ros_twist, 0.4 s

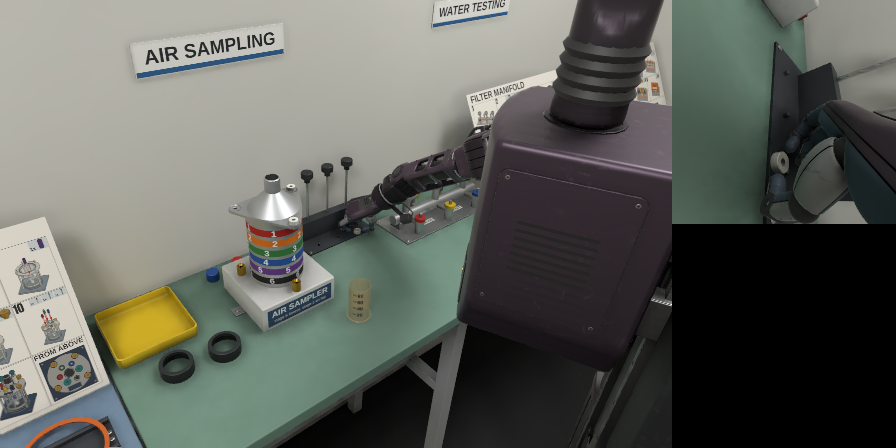R 491 -485 783, 24 -25 -94, 81 59 5, 15, tips 14 20 90, 14 59 92, 6 37 62, -8 34 55, -18 33 50. Base. Camera 47 478 1487, 39 -75 -54, -88 -47 1

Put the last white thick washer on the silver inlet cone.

twist: {linear: {x: -0.001, y: 0.000, z: 0.000}, angular: {x: 0.00, y: 0.00, z: 0.00}}
gripper: {position: 0.008}
thumb: {thumb_x: 0.002, thumb_y: 0.012, thumb_z: 0.001}
index: {index_x: 0.003, index_y: -0.013, index_z: 0.000}
middle: {middle_x: 0.000, middle_y: 0.000, middle_z: 0.000}
ring: {ring_x: 0.000, ring_y: 0.000, ring_z: 0.000}
little: {little_x: 0.000, little_y: 0.000, little_z: 0.000}
cmd_vel: {linear: {x: 0.000, y: 0.000}, angular: {z: 0.000}}
